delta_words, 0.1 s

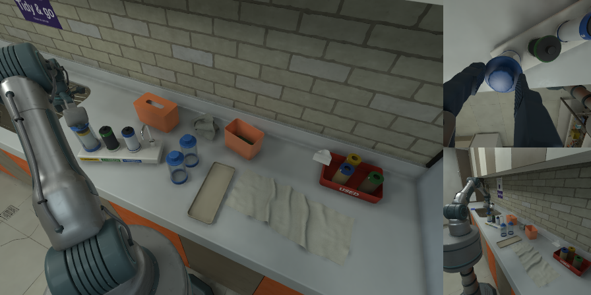R -587 694 714, -1 100 0, 69 0 -72, 56. Base. Camera 901, 1 76 65, 100 -1 0

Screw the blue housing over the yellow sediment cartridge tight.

R right 5 away 8 ccw 21 tipright 1 B500500500
